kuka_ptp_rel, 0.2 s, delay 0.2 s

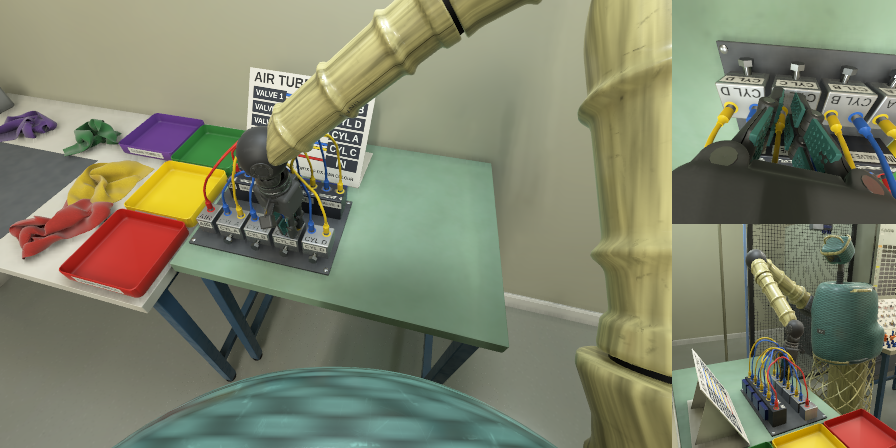R joints 126 5 52 115 105 53 -58, 592 113 910, 17 -8 -98, 45 89 1, 13. Torso joints 604. Camera 127 1 1450, 65 1 -76, 2 -100 0

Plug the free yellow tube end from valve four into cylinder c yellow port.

PTP_REL {A1 -0.07, A2 -0.16, A3 -0.12, A4 -0.06, A5 -0.11, A6 -0.04, A7 0.32}
GRIP(0.1)
